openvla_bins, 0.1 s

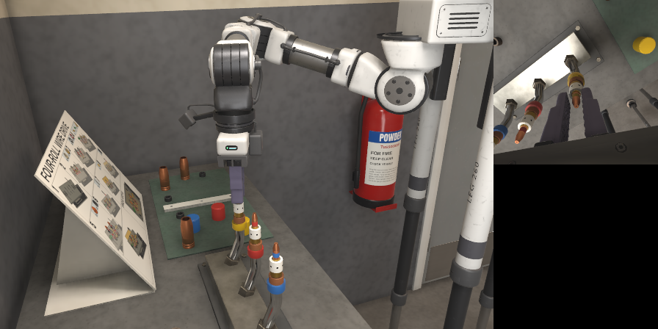R -16 51 705, 3 92 38, 8 -39 92, 16. Base. Camera 494, -3 -92 -38

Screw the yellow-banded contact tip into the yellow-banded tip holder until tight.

128 128 128 127 89 112 38 128 128 128
